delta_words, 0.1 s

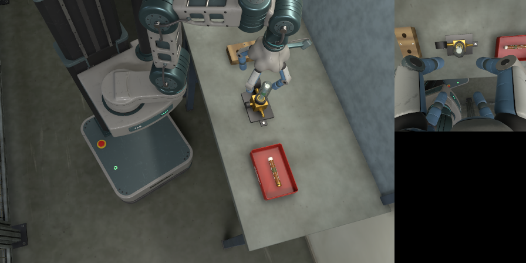R 231 845 507, 1 100 0, -56 0 -83, 90, tips 0 -55 158, 55 0 157, 0 54 158, -54 0 158. Base. Camera 1079, 5 93 36, 100 -5 0

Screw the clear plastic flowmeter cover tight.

R left 20 up 1 near 5 tipaway 0 open 1t500500500i500500501m500500500r500500500 B500500500
